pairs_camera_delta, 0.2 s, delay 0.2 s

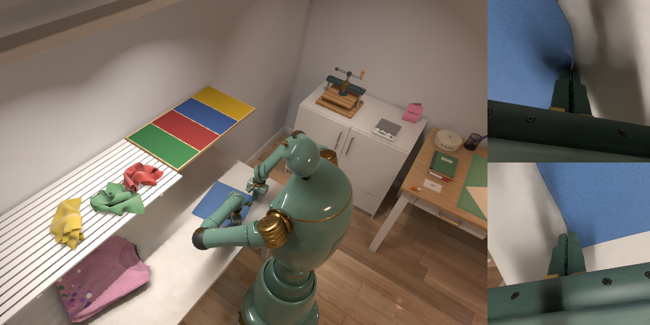R 61 199 1933, -15 71 68, -87 -43 25, 1. L -55 325 1809, -8 69 71, 28 70 -65, 3. Base. Camera 2302, 8 -71 -70

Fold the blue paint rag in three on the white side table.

R: position x=+0 y=+0 z=+0 grip=+1 | L: position x=-1 y=-6 z=-5 rotation rx=+0.1 ry=+0.0 rz=+0.0 grip=+2 | base forward=+0 left=+0 turn_left=+0.0
